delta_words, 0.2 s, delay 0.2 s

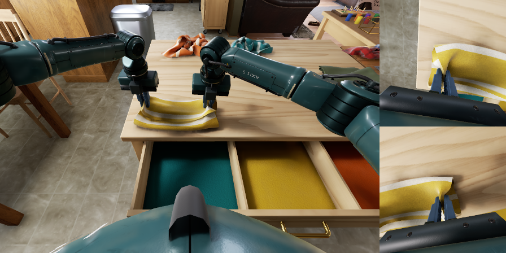R 63 419 482, 0 98 20, 100 2 -6, 8. L -156 418 487, 0 100 5, 100 0 -7, 8. Base. Head 0 48. Camera 1281, 0 74 67, 100 0 0

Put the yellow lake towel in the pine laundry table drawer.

R up 5 away 1 close 3 L up 5 tipaway 0 close 1 B500500500 E500500
